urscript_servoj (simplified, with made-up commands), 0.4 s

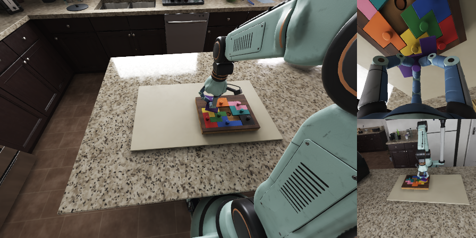R joints -1 6 108 0 56 -113, 412 8 99, 0 1 -100, -40 92 1, 12, tips 0 -14 131, 12 7 132, -12 7 131. Torso joints 235. Base. Camera 44 202 554, 54 -6 -84, -11 -99 0
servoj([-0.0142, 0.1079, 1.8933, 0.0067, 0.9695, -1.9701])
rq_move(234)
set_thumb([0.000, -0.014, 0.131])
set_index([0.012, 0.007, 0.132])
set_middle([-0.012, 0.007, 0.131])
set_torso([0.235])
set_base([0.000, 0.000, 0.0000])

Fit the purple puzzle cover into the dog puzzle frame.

servoj([0.1958, 0.0635, 1.9708, 0.0402, 0.9423, -2.4964])
rq_move(255)
set_thumb([0.000, -0.004, 0.125])
set_index([-0.003, -0.002, 0.120])
set_middle([0.003, -0.001, 0.120])
set_base([0.000, 0.000, 0.0002])
